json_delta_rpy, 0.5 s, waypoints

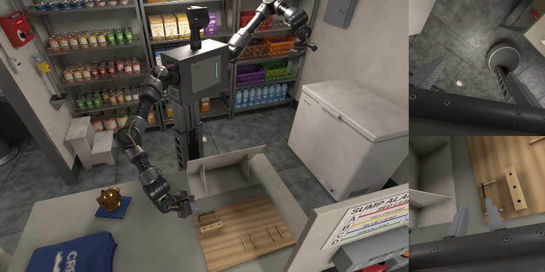R 530 -423 126, 12 68 -73, 89 -39 -22, 30. L 371 517 483, 0 0 -100, 0 -100 0, 110. Base. Camera 1017 -750 1023, -60 49 -63, 65 76 -4

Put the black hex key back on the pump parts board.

{"right": {"position": {"x": -0.6, "y": -6.7, "z": 19.3}, "rotation": {"roll": 0.2, "pitch": -0.6, "yaw": 0.2}}, "left": {"position": {"x": 0.3, "y": 0.2, "z": -0.1}}}
